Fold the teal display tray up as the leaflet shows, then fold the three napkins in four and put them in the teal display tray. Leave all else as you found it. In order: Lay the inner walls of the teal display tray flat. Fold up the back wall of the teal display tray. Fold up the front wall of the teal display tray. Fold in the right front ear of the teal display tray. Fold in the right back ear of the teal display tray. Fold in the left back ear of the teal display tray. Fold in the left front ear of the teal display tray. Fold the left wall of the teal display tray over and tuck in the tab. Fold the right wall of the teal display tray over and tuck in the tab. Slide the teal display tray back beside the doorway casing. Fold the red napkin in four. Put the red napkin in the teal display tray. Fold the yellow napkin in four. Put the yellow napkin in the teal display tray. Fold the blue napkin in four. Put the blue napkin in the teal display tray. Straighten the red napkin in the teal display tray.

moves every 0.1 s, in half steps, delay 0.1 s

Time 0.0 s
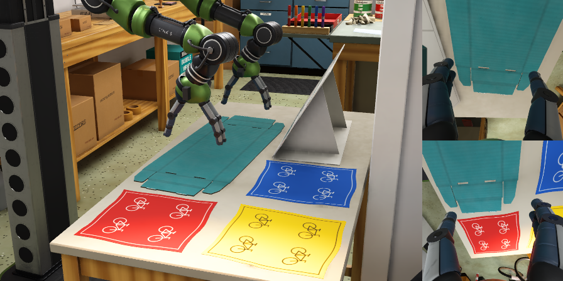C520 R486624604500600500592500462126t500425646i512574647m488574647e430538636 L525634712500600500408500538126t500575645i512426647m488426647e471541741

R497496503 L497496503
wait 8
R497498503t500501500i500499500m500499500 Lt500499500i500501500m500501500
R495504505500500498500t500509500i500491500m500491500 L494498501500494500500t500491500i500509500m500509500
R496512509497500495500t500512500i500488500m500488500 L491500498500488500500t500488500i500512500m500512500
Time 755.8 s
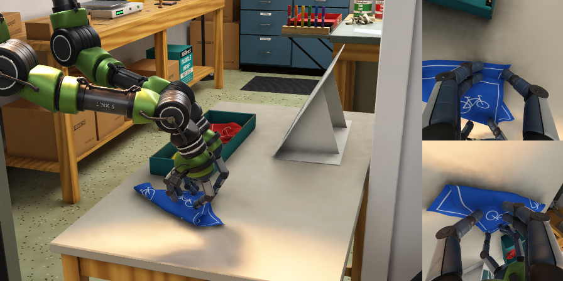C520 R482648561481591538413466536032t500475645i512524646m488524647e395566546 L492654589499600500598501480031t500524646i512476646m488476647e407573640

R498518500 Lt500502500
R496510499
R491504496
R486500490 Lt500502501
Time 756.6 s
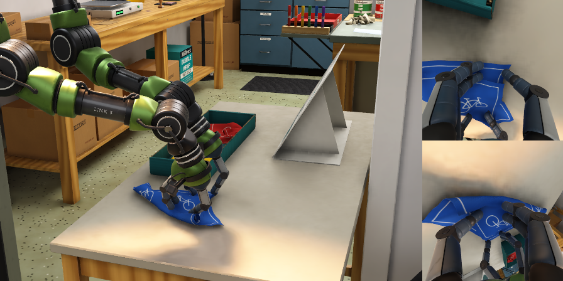C520 R479652558480590538413466536032t500475645i512524646m488524647e392567546 L492654589499600500598501480031t500525646i512476646m488476647e407573641

R475498484
R473498485
R475498484
R479500488
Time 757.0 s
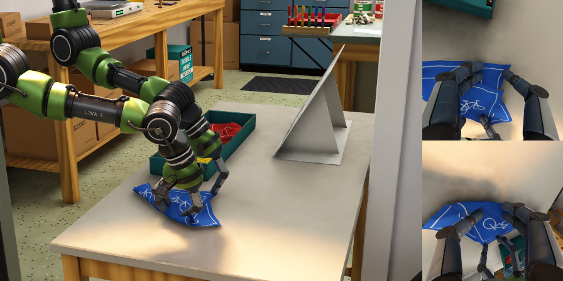C520 R475652556480590538413466536032t500475645i512524646m488524647e389569545 L492654589499600500598501480031t500525646i512476646m488476647e407573640

R486502490
R493500495
hold
hold
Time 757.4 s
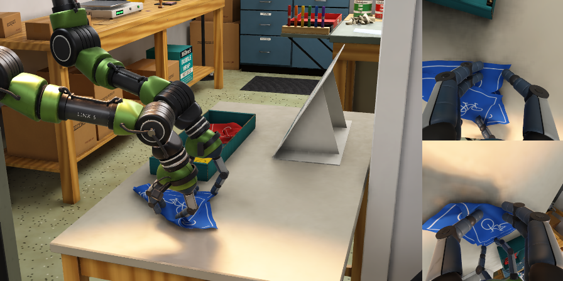C520 R473652554480590538413466536032t500475645i512524646m488524647e386570545 L492654589499600500598501480031t500525646i512476646m488476647e407573640

hold
R498492500
R498484500
R500470500500500498500
R506464497497498496500 Lt500503500
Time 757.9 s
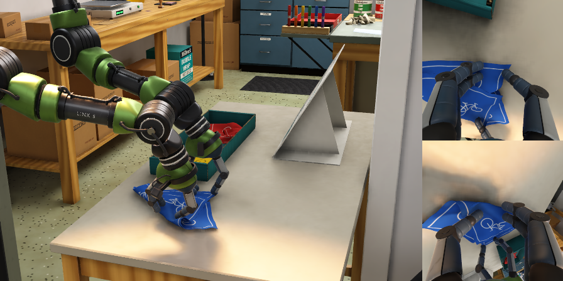C520 R473651554480590538413466536032t500475645i512524646m488524647e386570545 L492654589499600500598501480031t500525646i512476646m488476647e407573640

R517470493491494494500
R533484490482488489500
R543496488477486486500
R546502487475484484500
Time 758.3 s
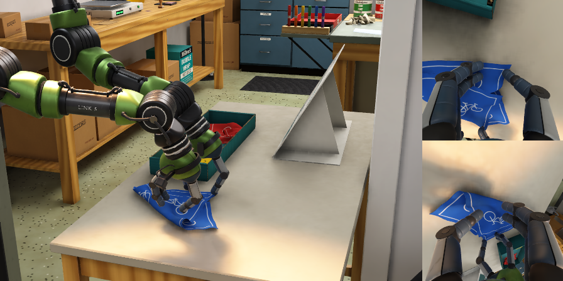C520 R477646552483594529410474534032t500475645i512524646m488524647e386570545 L492654589499600500598501480032t500526645i512476646m488476647e407573640

R546502487475486484500 Lt500501501
R548500487477486484500
R546500485477486484500
R546500485477484484500
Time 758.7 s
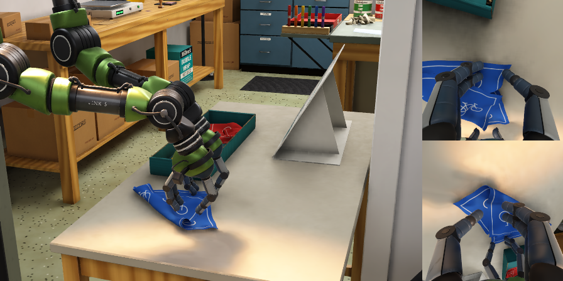C520 R485647550489598516406485529032t500475645i512524646m488524647e390569546 L492654589499600500598501480032t500525645i512476646m488476647e408573640

R544506486477486484500
R538512487479488486500
R526526489486492490500
R511536494
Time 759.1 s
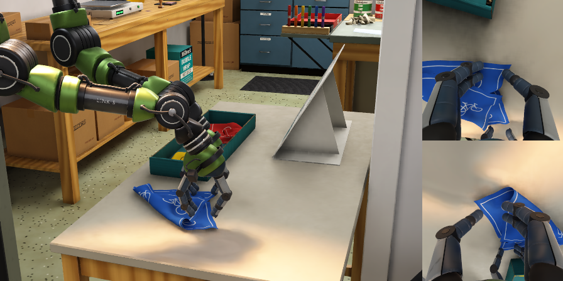C520 R493648547497600503403497523032t500475645i512524646m488524647e394567548 L492654589499600500598501480032t500525645i512476646m488476647e407573640

R502536498
R500528498498500498500 Lt500501501
R498516500
hold
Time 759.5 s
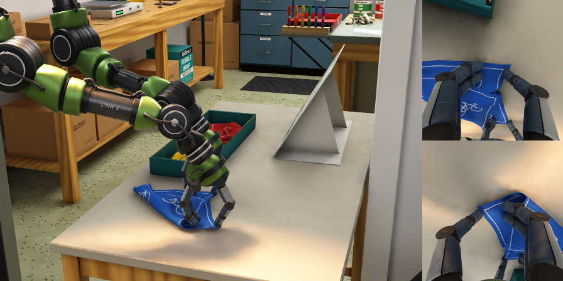C520 R494655546499600500402499522032t500475645i512524646m488524647e397565548 L492654589499600500598501480032t500525646i512476646m488476647e407573640

hold
hold
R498496498t500502500i500499500m500498500
R496490499t500507499i500495499m500495499
R492488500t500511497i500491498m500491498 Lt500501500
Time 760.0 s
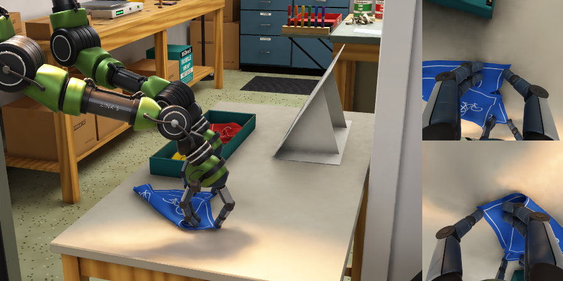C520 R494654546499600500402499522029t500477645i512523646m488522646e397565548 L492654589499600500598501480031t500525646i512476646m488476647e407573640

R488490500t500512496i500490497m500490497
R486498503t500497501i500502501m500502501
R492504501i500505502
R496508501t500492503m500506502
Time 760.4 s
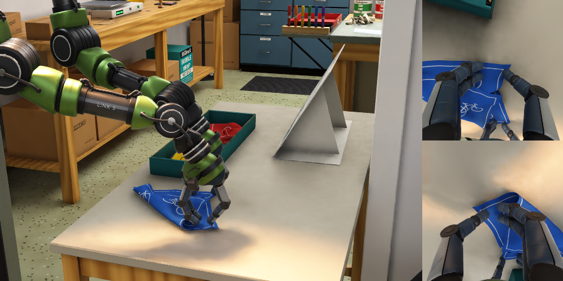C520 R492653546499600500402499522021t500481644i512519646m488519646e395566548 L492654589499600500598501480032t500525646i512476646m488476647e407573641

R498508500
R500506500
hold
R498502500
Rt500498501
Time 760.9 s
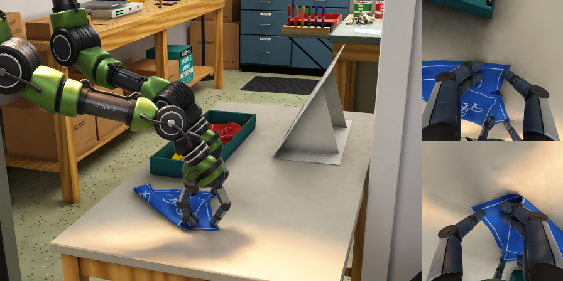C520 R492654546499600500402499522026t500479645i512521647m488521646e395566548 L492654589499600500598501480032t500525646i512476646m488476647e407573640

hold
Rt500503501i500496500m500496500 Lt500496500i500504500m500504500
Rt500504500i500495500m500495500 Lt500495500m500505500
Rt500505500i500495500 L498504502t500495500i500504500m500505500
Rt500505500i500495500m500495500 Lt500495500i500504500m500505500
Rt500504500i500495500m500495500 Lt500495500i500504500m500505500
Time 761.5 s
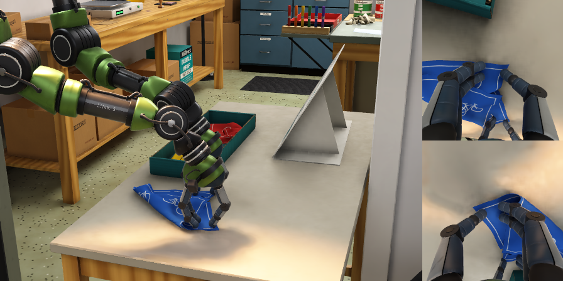C520 R492654546499600500402499522017t500483645i512517647m488517647e395566548 L492654589499600500598501480023t500521645i512480646m488480647e408573640

Rt500504500i500495500m500495500 Li500504500m500505500
Rt500504500i500495500m500495500 Lt500496500i500504500m500505500
Rt500504500i500495500m500495500 Lt500496500i500504500m500505500
Rt500504500i500495500m500495500 Lt500496500i500504500m500505500
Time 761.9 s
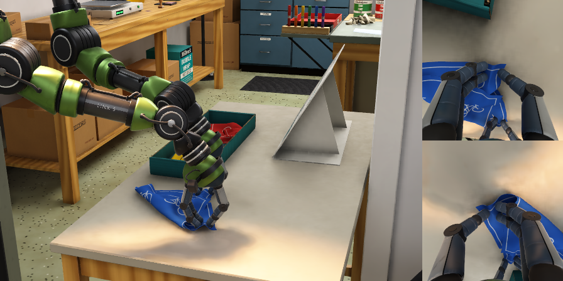C520 R492654546499600500402499522008t500487645i512512647m488512647e395566548 L492654589499600500598501480015t500517645i512484646m488485647e408573640

Rt500504500i500495500m500495500 Lt500496500i500504500m500505500
Rt500504500i500495500m500495500 Lt500496500i500505500m500505500
Rt500504500i500495500m500495500 Lt500496500m500505500
Rt500505500i500494500m500494500 Lt500496500i500505500m500505500
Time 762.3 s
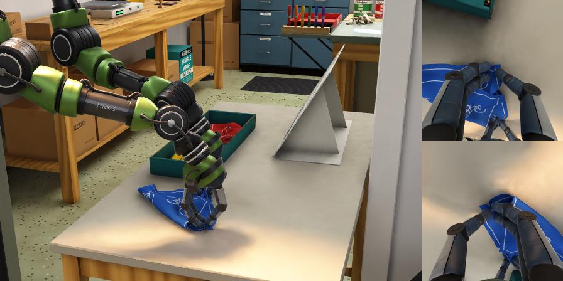C520 R492654546499600500402499522000t500491645i512507647m488507647e395566548 L492654589499600500598501480004t500512645i512490646m488491647e408573640

Rt500501500i500494500m500494500 Lt500496500i500505500m500505500
Rt500504498i500496498m500496498 Lt500496500i500505500m500505500
Rt500509496i500492496m500493496 Lt500495500i500505500m500506500
Rt500511495i500491496m500492496 Lt500499500i500505500
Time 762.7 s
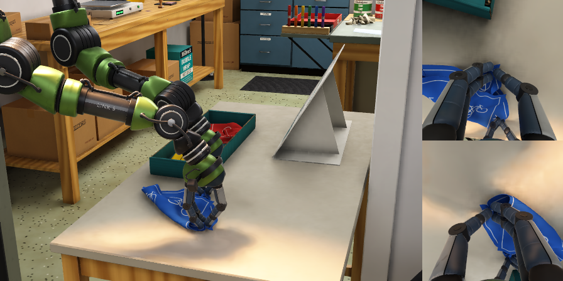C520 R492654547499600500402499522000t500491646i512505648m488504647e395566548 L492654589499600500598501480000t500509646i512494647m488495647e408573640

Rt500511496 L496504501t500498499i500501499m500502499
Lt500494498i500504498m500506498
Lt500490496i500506497m500508496
Lt500490496i500507497
hold
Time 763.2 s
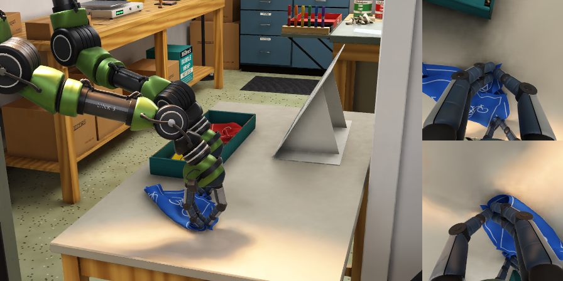C520 R492654546499600500402499522000t500492646i512505648m488505647e395566548 L492654589499600500598501480000t500508646i512496647m488496647e408573640

hold
hold
R495486495 L502486500
R494466489500498500500 L507466497
R495450487 L515450493500498500500
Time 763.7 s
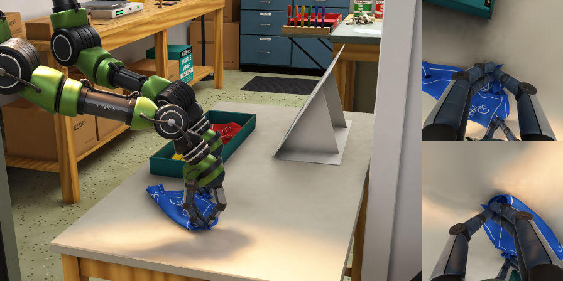C520 R492653546499600500402499522000t500492646i512504647m488504647e395566548 L492654589498600500598502480000t500508646i512496646m488496647e408573640

R495444487 L515442493
R495444487500498500500 L515442493500498498500
R495446487500496498500 L515444493
R495448487 L515446493
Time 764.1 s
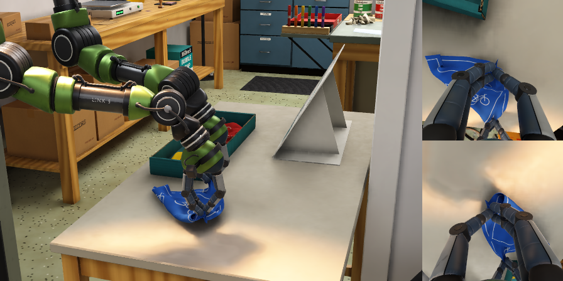C520 R492644544499600500402499520000t500493646i512504647m488504647e391568547 L495644588499600500598501481000t500508646i512496646m488496647e408573640

R497448486 L517448493
R497446484500498500500 L519446494
R499444484 L521444492
R508440478500502500500 L526438487
